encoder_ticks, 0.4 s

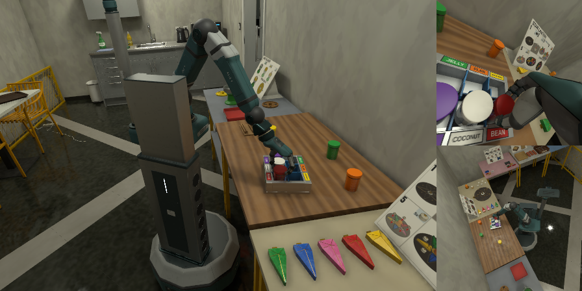R joints 104 27 122 -7 0, -47 -504 97, 0 0 -100, -23 -97 0, 46, tips 15 14 124, 21 75 125, 4 75 125. Torso joints 641. Base. Camera -888 -645 691, 78 38 -50, 41 -91 -6
3227,2355,3439,1974,2047,46,15,14,124,21,75,125,4,75,125,641,0,0,2048

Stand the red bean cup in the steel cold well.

3228,2358,3440,1970,2047,48,15,12,124,21,77,125,4,77,125,641,0,0,2048
